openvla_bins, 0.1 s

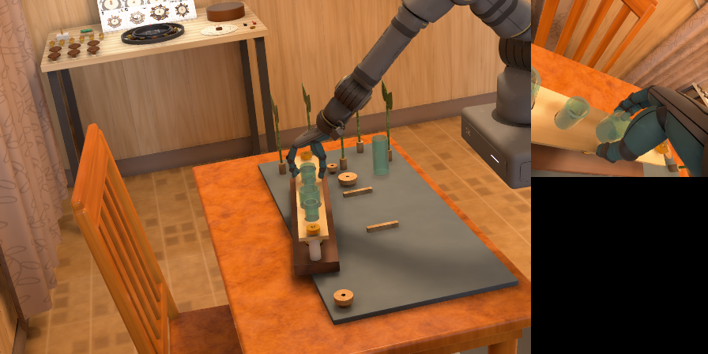R 94 -10 1677, 7 91 40, -90 -11 41, 48, tips 12 9 104, 18 69 106, 3 69 105. Base. Camera 845, -11 -89 -43

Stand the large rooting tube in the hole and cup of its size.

128 126 127 130 129 126 152 128 128 128 128 128 128 128 128 128 128 128 128
